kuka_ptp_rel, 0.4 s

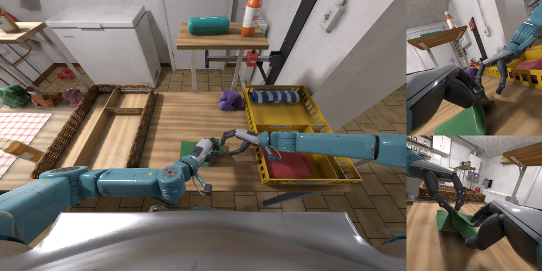R joints 69 55 -109 102 8 14 83, 395 -103 66, -17 60 -78, 70 63 34, 39, tips 15 20 124, 21 74 125, 4 74 125. L joints 39 29 -88 125 -26 -63 94, 359 -47 100, 28 -49 -82, -88 20 -43, 2, tips 17 -40 123, 21 -58 125, 4 -56 124. Torso joints 339. Base. Head 0 57. Camera 127 0 581, 54 0 -84, 0 -100 0

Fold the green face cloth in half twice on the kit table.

R: PTP_REL {A1 -6.18, A2 2.08, A3 6.17, A4 3.47, A5 7.70, A6 -5.24, A7 3.26}
R: GRIP(48.0)
R: SET_thumb({thumb_x -0.4, thumb_y -4.2, thumb_z 0.0})
R: SET_index({index_x 0.1, index_y 3.4, index_z 0.1})
R: SET_middle({middle_x -0.1, middle_y 3.4, middle_z 0.1})
L: GRIP(0.0)
